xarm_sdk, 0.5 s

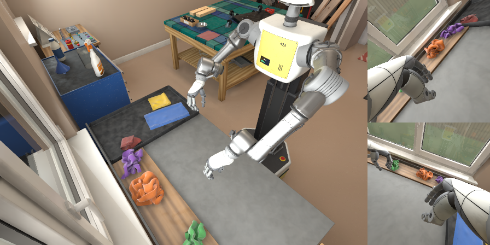R 573 -104 251, 0 33 -94, 100 0 0, 30, tips 15 28 134, 25 73 135, 6 74 135, -11 74 131. L 751 226 172, 0 0 -100, -94 35 0, 29, tips 15 -28 134, 24 -73 135, 6 -74 135, -11 -75 132. Base. Camera 1134 607 1061, -37 -59 -72, -81 59 -7
right.set_servo_cartesian([573.3, -103.5, 251.3, 179.9, -19.2, 90.3])
right.set_gripper_position(242)
right.move_thumb(14.8, 27.8, 134.4)
right.move_index(24.7, 73.4, 135.3)
right.move_middle(6.5, 73.6, 135.4)
right.move_ring(-11.1, 74.0, 131.5)
left.set_servo_cartesian([751.3, 226.0, 172.4, -179.9, -0.2, -110.3])
left.set_gripper_position(241)
left.move_thumb(14.8, -27.6, 133.8)
left.move_index(24.4, -72.9, 135.2)
left.move_middle(6.5, -73.6, 135.4)
left.move_ring(-11.1, -74.6, 131.5)
base.move(0.0, 0.0, 0.0)

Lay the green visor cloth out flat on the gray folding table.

right.set_servo_cartesian([574.0, -95.9, 250.9, 179.9, -20.0, 90.5])
right.move_thumb(14.9, 27.9, 134.4)
right.move_index(24.7, 73.2, 135.3)
right.move_middle(6.5, 73.3, 135.3)
right.move_ring(-11.1, 73.8, 131.4)
left.set_servo_cartesian([750.9, 226.7, 172.0, -179.8, 0.1, -109.7])
left.set_gripper_position(244)
left.move_thumb(15.0, -27.5, 133.8)
left.move_index(24.4, -73.1, 135.2)
left.move_middle(6.5, -74.1, 134.9)
base.move(-0.2, -0.1, 0.0)
